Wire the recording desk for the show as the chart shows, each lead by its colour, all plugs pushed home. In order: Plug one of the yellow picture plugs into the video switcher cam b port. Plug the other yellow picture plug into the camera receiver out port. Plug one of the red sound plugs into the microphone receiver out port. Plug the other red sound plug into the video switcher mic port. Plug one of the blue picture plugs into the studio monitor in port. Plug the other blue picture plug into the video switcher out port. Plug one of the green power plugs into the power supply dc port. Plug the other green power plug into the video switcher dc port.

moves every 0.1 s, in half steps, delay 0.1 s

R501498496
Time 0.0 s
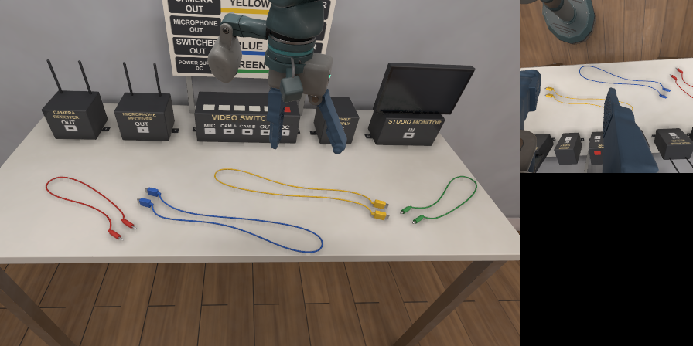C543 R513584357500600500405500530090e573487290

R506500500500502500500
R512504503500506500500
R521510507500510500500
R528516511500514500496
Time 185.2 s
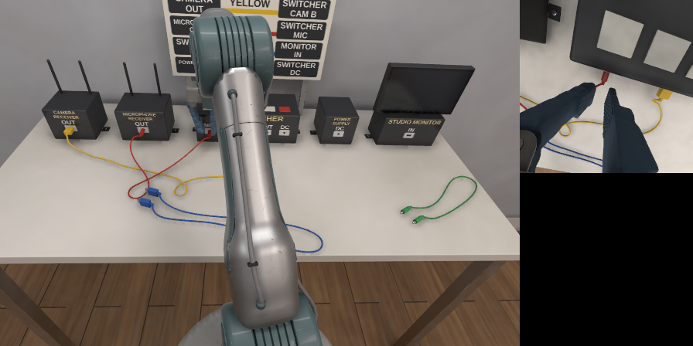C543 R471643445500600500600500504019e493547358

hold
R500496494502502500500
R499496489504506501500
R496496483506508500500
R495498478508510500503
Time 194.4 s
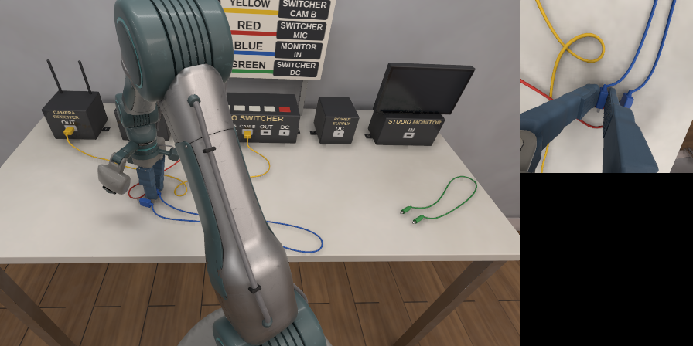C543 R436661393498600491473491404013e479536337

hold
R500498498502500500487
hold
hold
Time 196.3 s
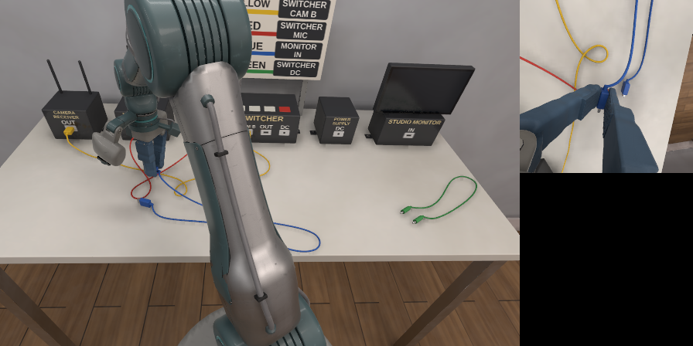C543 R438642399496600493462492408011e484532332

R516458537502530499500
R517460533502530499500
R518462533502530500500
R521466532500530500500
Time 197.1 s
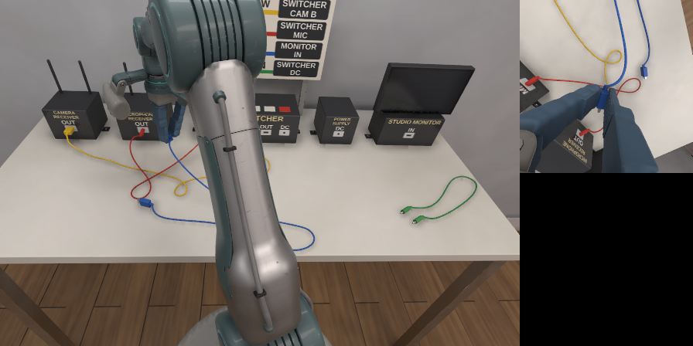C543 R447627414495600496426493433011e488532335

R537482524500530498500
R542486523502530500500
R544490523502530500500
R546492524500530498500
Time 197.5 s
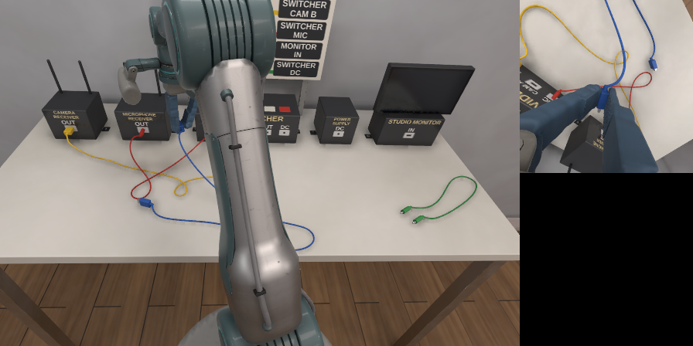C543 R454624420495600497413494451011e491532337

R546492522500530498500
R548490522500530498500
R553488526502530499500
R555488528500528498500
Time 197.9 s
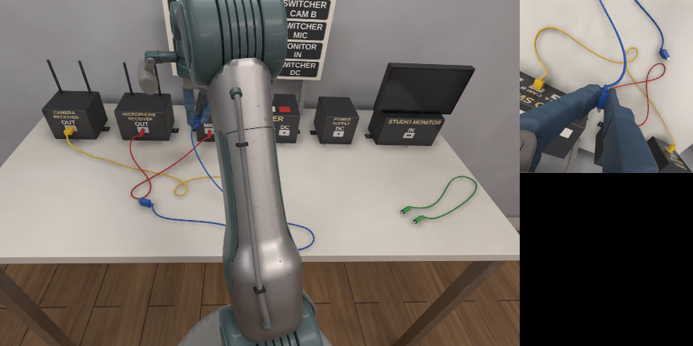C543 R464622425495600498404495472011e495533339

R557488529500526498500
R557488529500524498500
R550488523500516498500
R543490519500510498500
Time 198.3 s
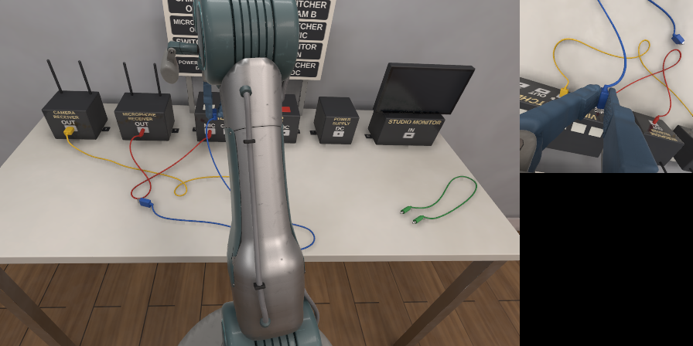C543 R476620432496600499400496492011e498534342

R532490512
R523492508
R512494503
hold
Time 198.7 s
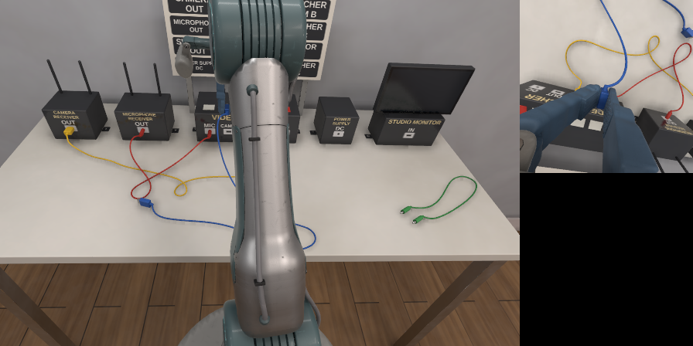C543 R483619435496600499400496496011e501535344

hold
hold
B501497500
B504488500
B509474500
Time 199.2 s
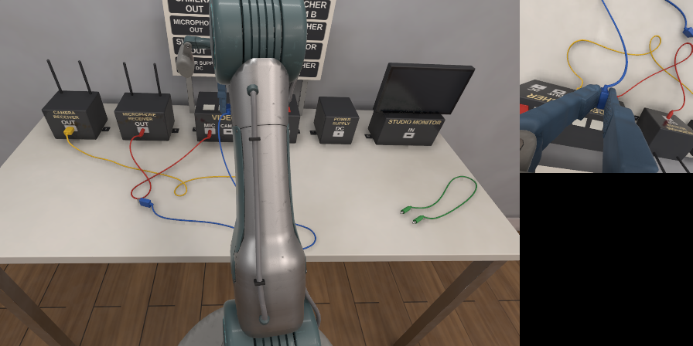C543 R483619436497600500400497496011e501535344

B514461500
B517452500
B520445500
B521442500
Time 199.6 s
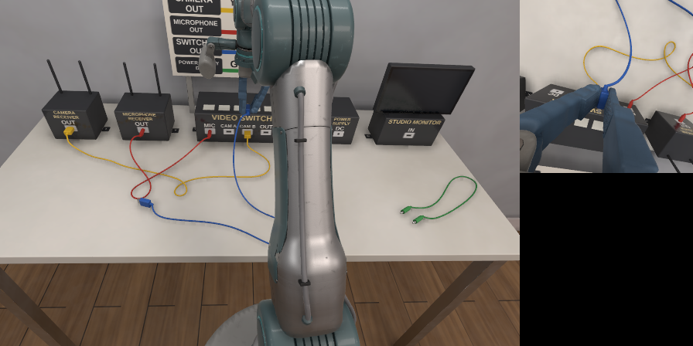C543 R500619436496600500400496496011e517535344

B520442500
B519446500
B516454500
B512465500
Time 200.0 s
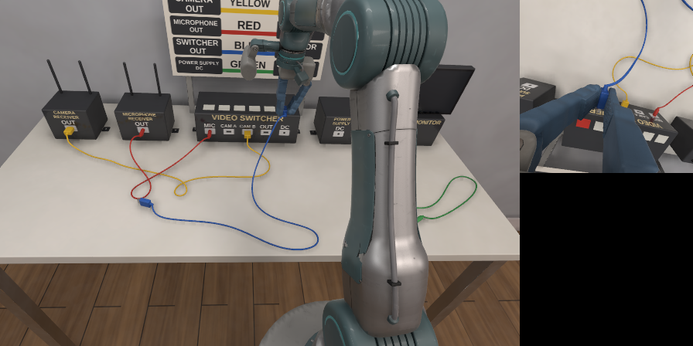C543 R522619436496600499400496496011e542535345

B508477500
hold
hold
hold
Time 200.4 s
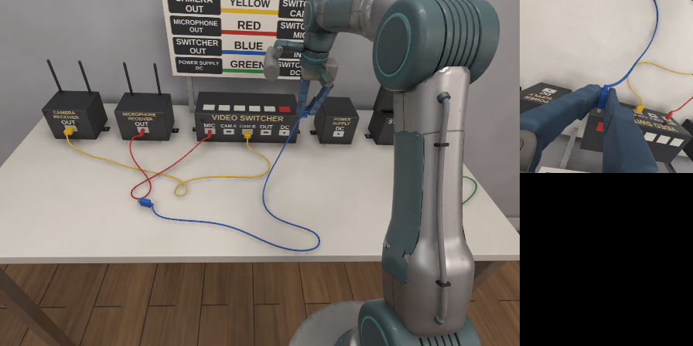C543 R536619437496600500400496496011e553535345

hold
hold
R510496502
R515496508
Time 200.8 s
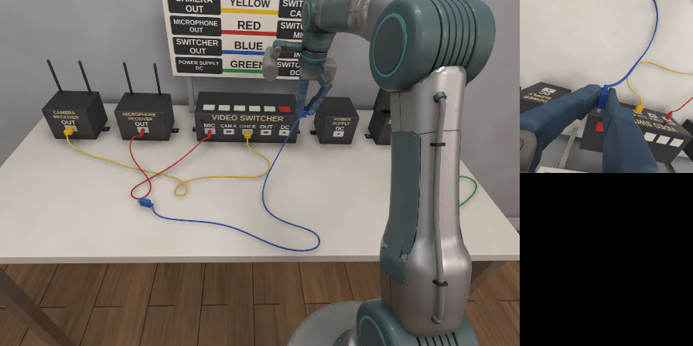C543 R535619437497600500400497496011e553535345

R522498518
R527498525
R535496533
R542496539
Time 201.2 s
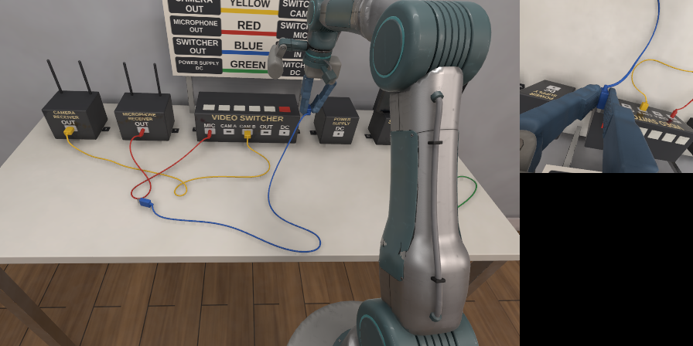C543 R539619440496600499400496496011e554537348

R547498543
R551498546
R552498546
R553500544
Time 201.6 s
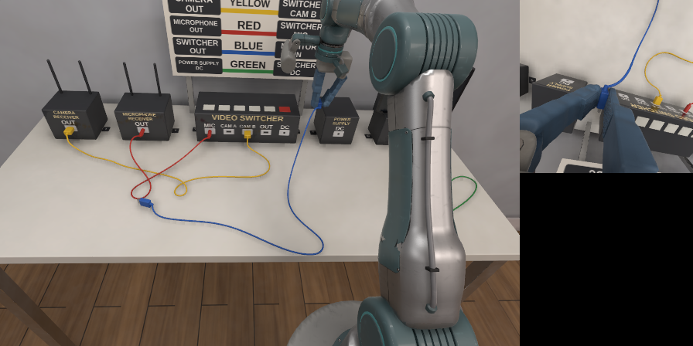C543 R547619449496600499400496496011e558543356

R549504543
R547510543
R539526534
R532538522
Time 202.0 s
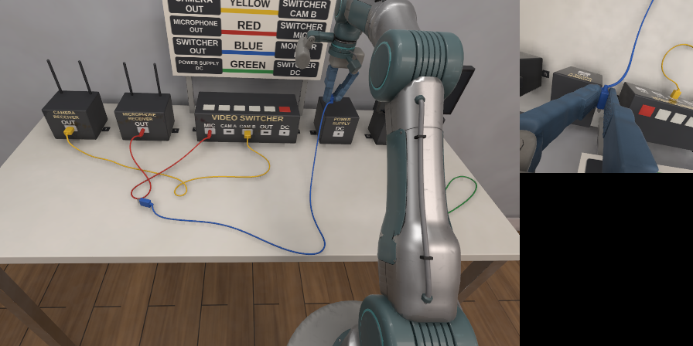C543 R559620460496600499400496496011e562552365

R520542511
R510538502
R504530499
R504520499
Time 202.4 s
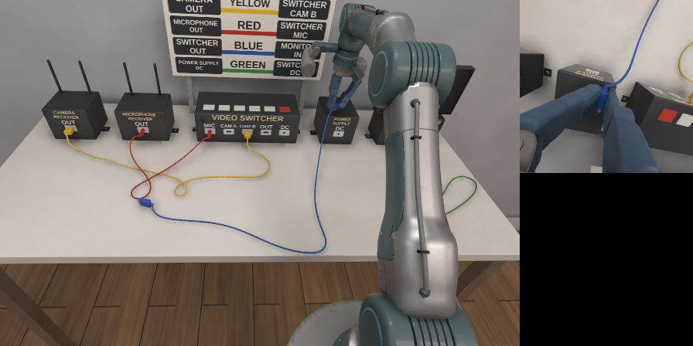C543 R564629464496600499400496496011e564556369

R503510497
hold
hold
hold
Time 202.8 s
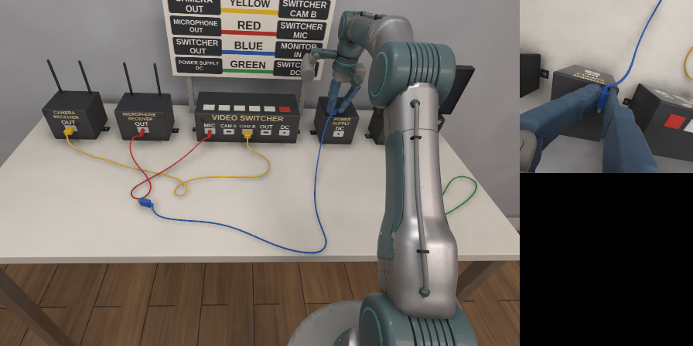C543 R564632464497600499400496496011e564556369

hold
R500498498
hold
R502498499
R502498499
hold
R500498498
R500498498
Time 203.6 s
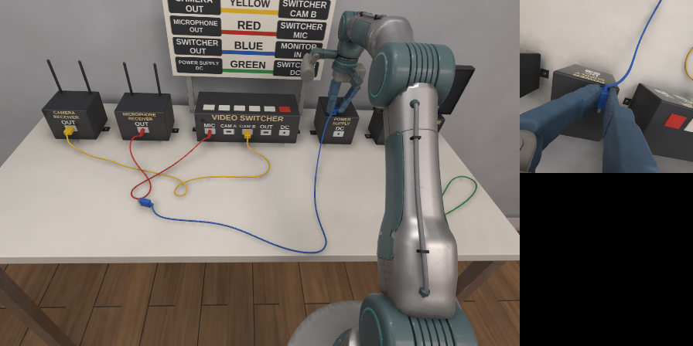C543 R564633464497600500400497496011e564557370

R500500498
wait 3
R503498497
hold
R500500498
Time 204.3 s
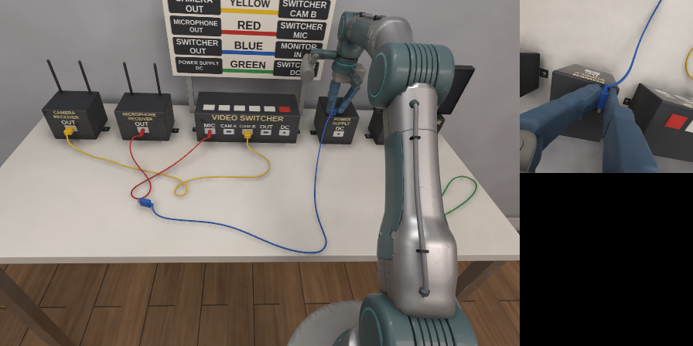C543 R564633464497600500400497496011e564557370

hold
R500498498
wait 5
R501498496500500500514
R501496496500500500504
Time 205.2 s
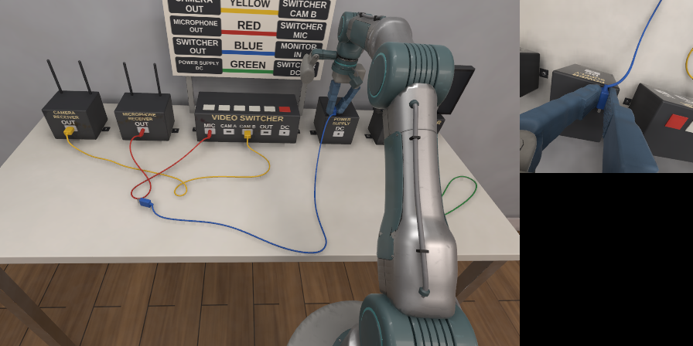C543 R564633464497600499400497496011e564557370

hold
hold
hold
hold
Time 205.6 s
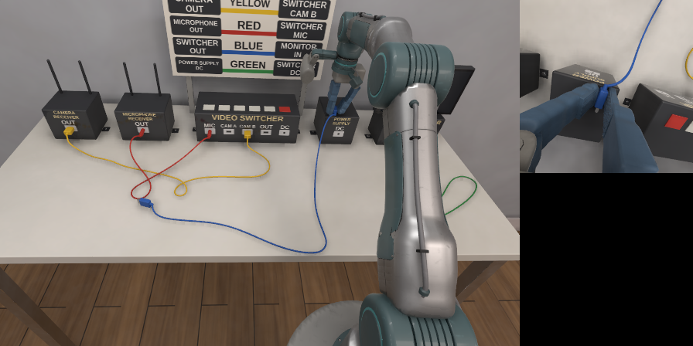C543 R564633464497600499400497496015e564557370

R500496498502500500505
R499494498
R497494497500500500508
R493496496
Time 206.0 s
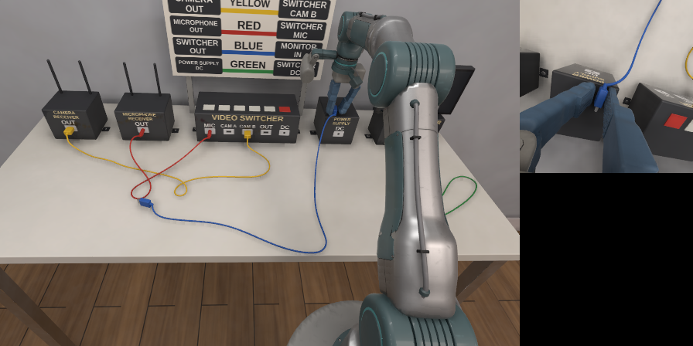C543 R564633464496600500400496496023e564556369

R492498498500500500504
R490496498
R491496496500500500504
R491498496
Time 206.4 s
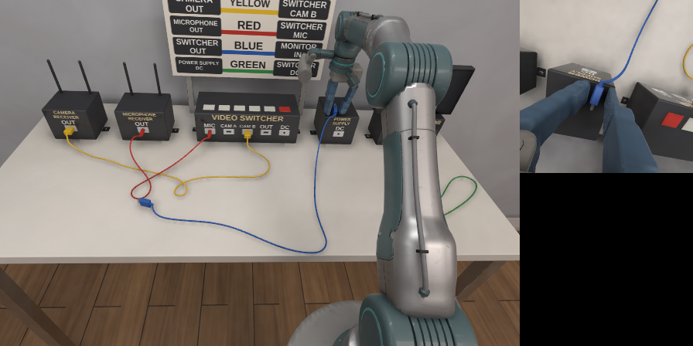C543 R562633464497600500400497496031e563557370

R492498498
R492498498
R492496498
R493496496
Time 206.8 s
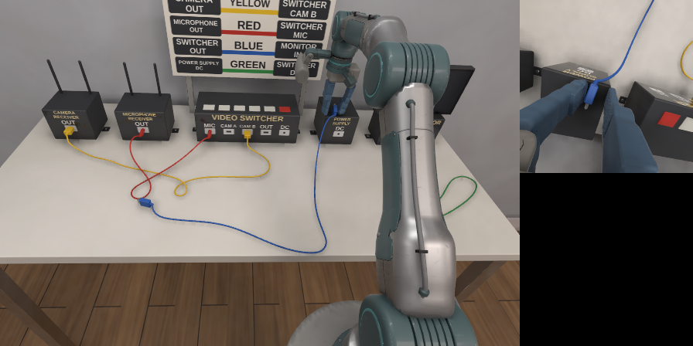C543 R560633464497600499400497496032e562557370

R495496497
R497498497
R497500497
hold
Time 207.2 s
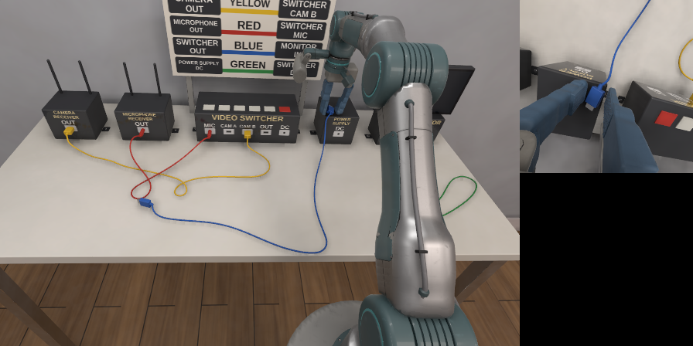C543 R559633464497600499400497496032e562557370

R501500496
R501500496
hold
R500498498
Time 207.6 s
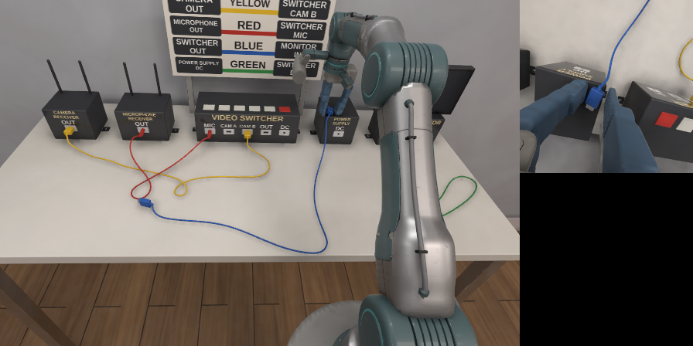C543 R558633464497600500400497496032e561557370

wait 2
R503496497504500501500
R503496495508500502500
R503494495512500501500
R501496494513502499500
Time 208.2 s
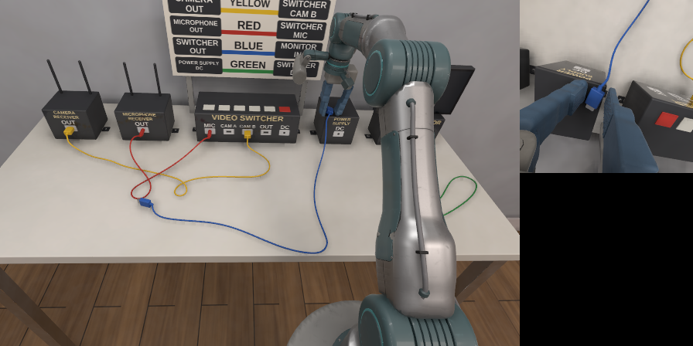C543 R558634464496600502400496496032e562555368

R501496496512502501500
R501498494512500501500
hold
hold
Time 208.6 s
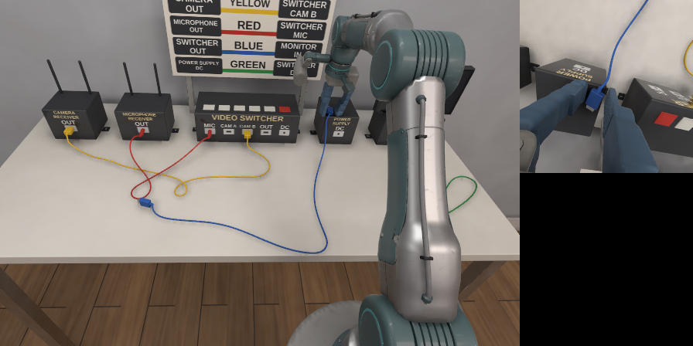C543 R559633463496599511400496496032e562549363

hold
R500496498502500500497
R501496496
R501498496500500500500
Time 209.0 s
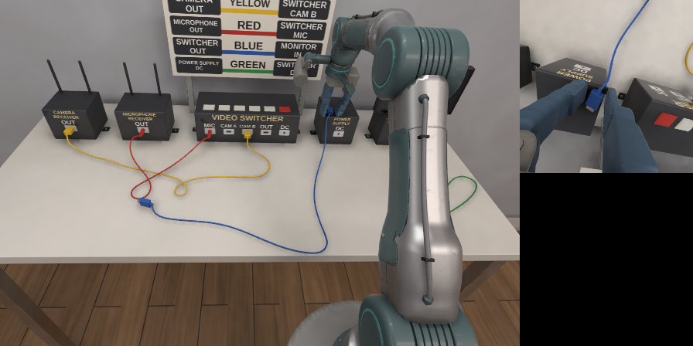C543 R558633463496599512400496496032e562548362

hold
hold
R501496496500500500496
R501498496
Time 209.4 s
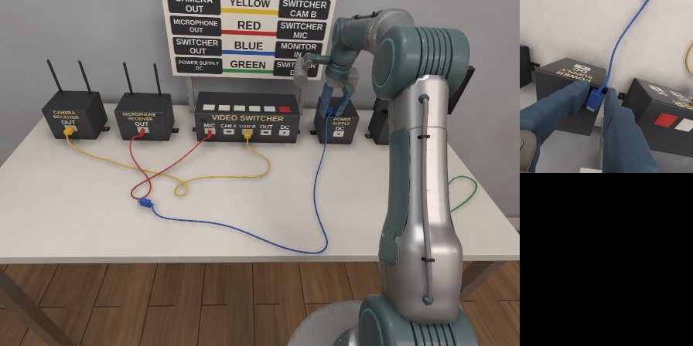C543 R558634463496599512400496496029e562548362

hold
hold
hold
R500498498500500500497
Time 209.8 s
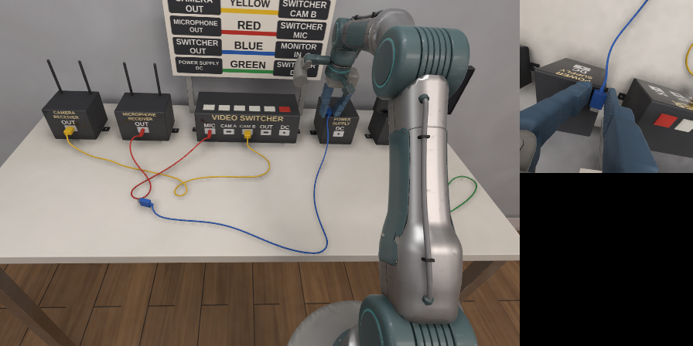C543 R558634463496599512400497496025e562548362

hold
hold
R501498496502500500478
hold
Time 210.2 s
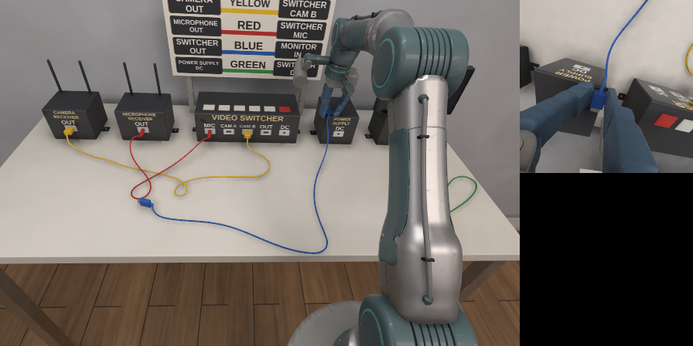C543 R558634463496599512400497496022e562549362

hold
hold
hold
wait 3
R503490497
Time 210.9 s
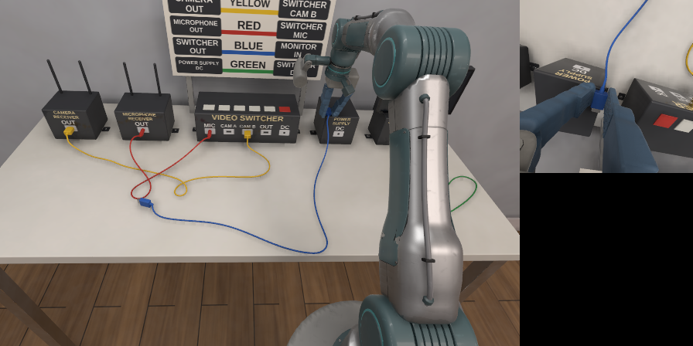C543 R558634463496599512400496496019e562548362

R503480495
R507470487498500500500
R512468478
R525474465
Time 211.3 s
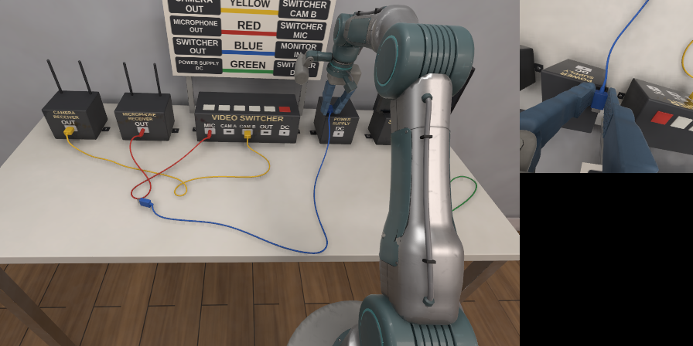C543 R559630462496599512400497496019e562547361

R536484453498500501500
R543496445
R545502443
R550506447496500499500
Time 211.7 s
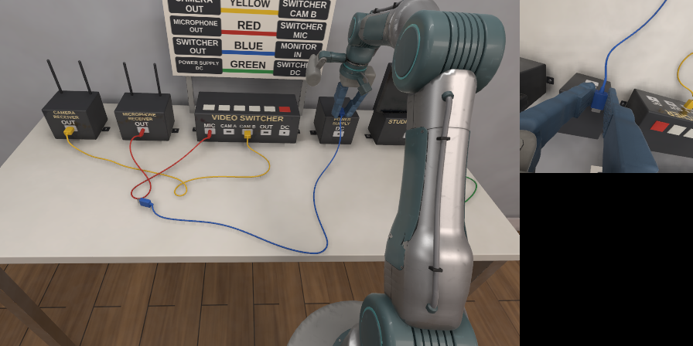C543 R567628452495599511400496496019e565541354

R559510455
R565516469
R571518479498500500500
R573520487496500499500
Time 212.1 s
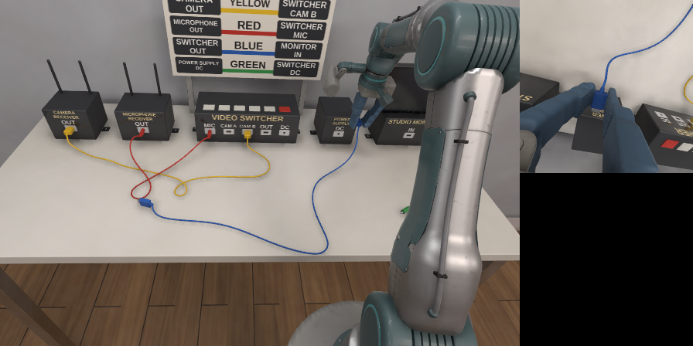C543 R579631444496599509400496496019e569537348

R574524494
R571524497498500500500
R571522497498500500500
R571522495
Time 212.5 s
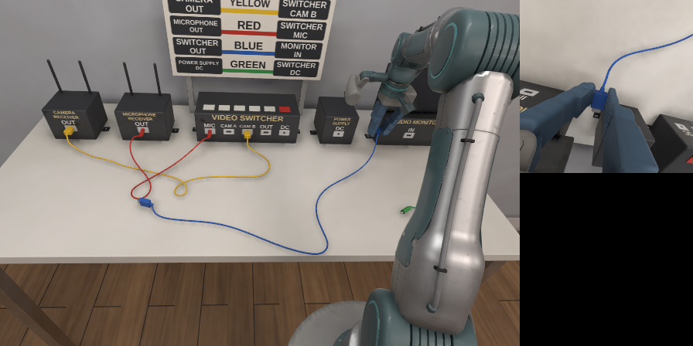C543 R593636443495600507400496496019e576540351

R573524496498500500500
R571524497
R571524497498500500500
R569524497
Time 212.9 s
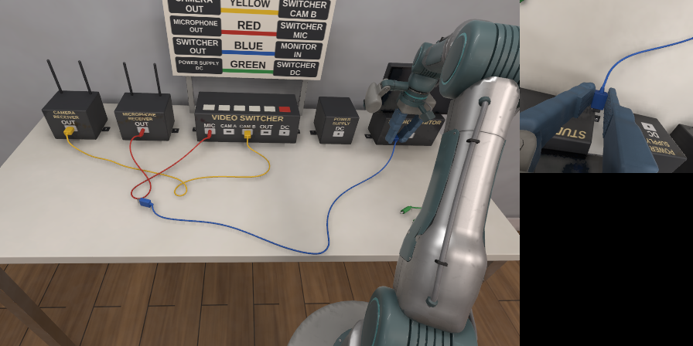C543 R610642443495600506400495496019e583544354

R569524497499500498500
R564522499499500498500
R557522504498500500500
R548520508
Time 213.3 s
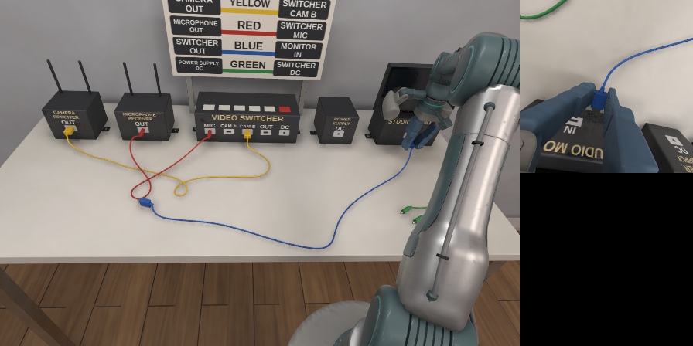C543 R623647442495600504400495496019e591549357

R536520511
R526514511
R517508508
R507502504
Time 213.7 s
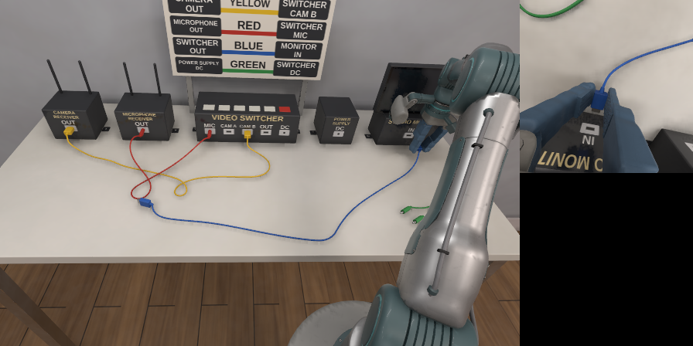C543 R632652445495600504400495496019e596555361

R502498500
hold
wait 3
R496498499
hold
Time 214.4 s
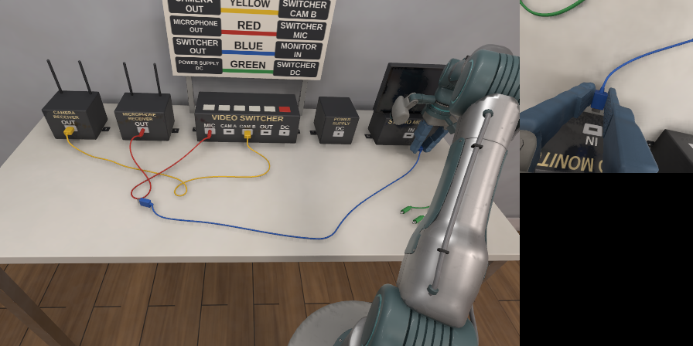C543 R632652445495600504400495496019e597556362

R496496499
hold
hold
hold
R498498501
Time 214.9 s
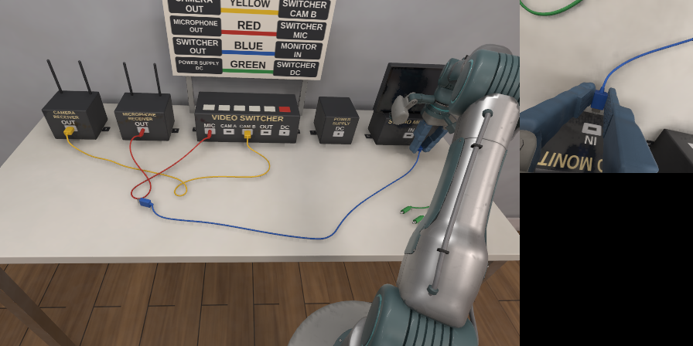C543 R632652446495600504400495496019e596556362

R497496503
R497496505
R498498508
R497500512
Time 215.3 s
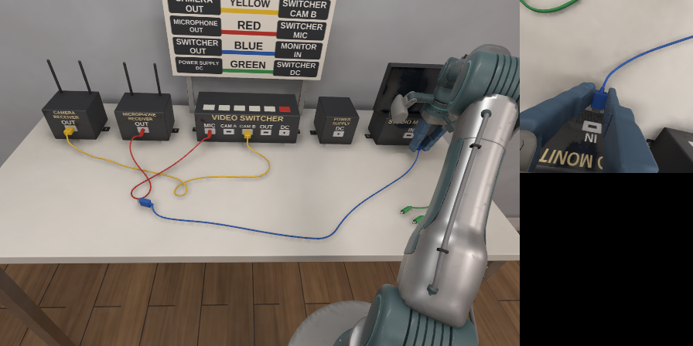C543 R632652447495600504400495496019e596557362

R497498514
R494498515502500500500
R496498516
R496498516502500500500
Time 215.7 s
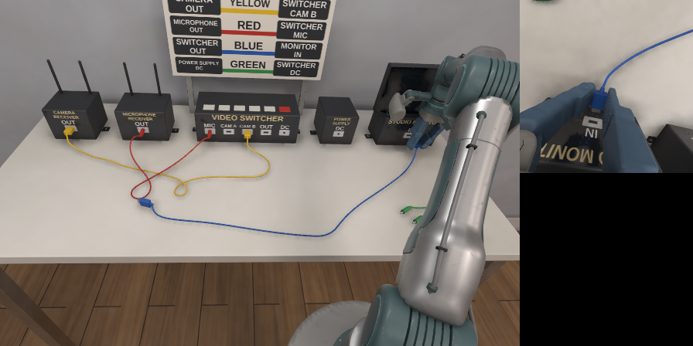C543 R631652450495600504400495496019e596559364

R496498516502500500500
R497498514
R500496510
R500496508
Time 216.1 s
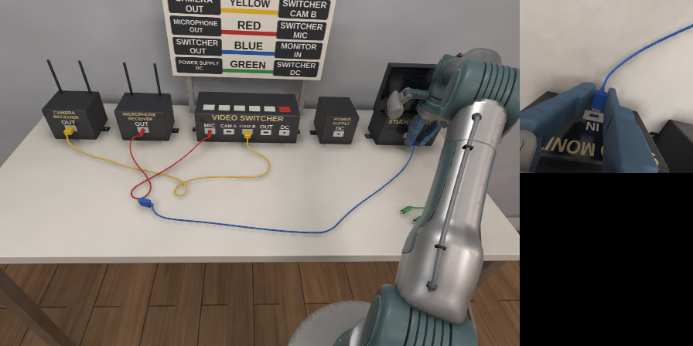C543 R631652453494600505400495496019e597562366

R499498504502500500500
R498498501
hold
hold
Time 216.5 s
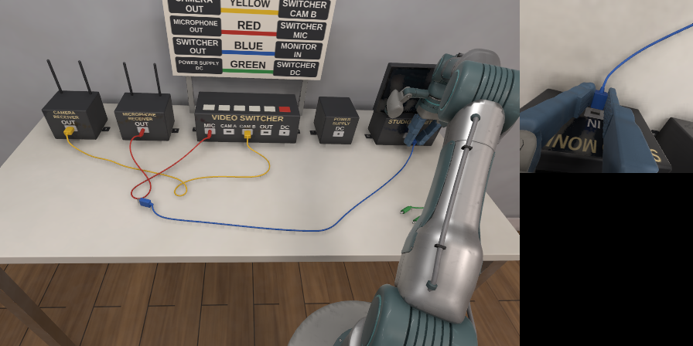C543 R631652455494600506400494496019e597563367

R499498498
hold
R498498500
R498496501
R498496501
R498496501
R498498501
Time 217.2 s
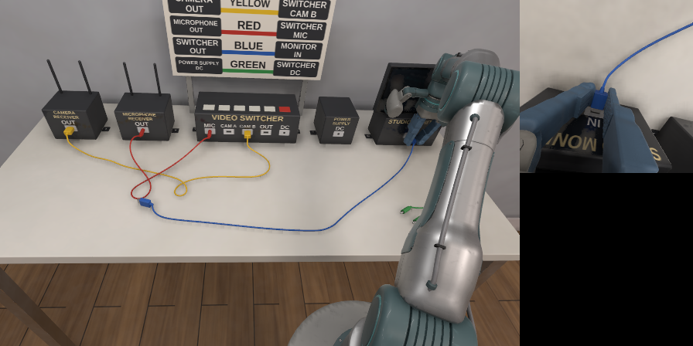C543 R631652455494600506400494496019e597563367

R498498501
R500496502
R500496502
R499496504
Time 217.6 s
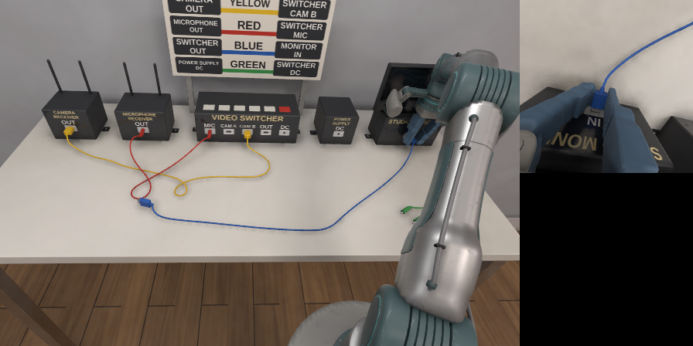C543 R631652456494600505400494496019e597564368

hold
R497496503
R497496503
R499496506
